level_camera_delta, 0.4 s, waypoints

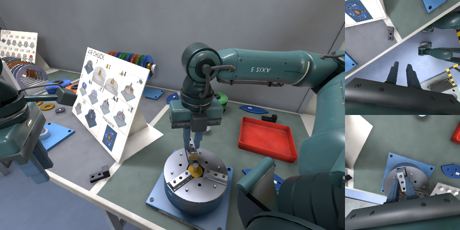R 50 293 296, -1 100 0, 99 1 13, 16. L -248 257 188, 0 100 0, 37 0 -93, 22. Base. Head -37 34. Camera 407, 0 57 82, 100 0 0

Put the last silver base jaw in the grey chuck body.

R501504499500501499484 L500500500 B500500500
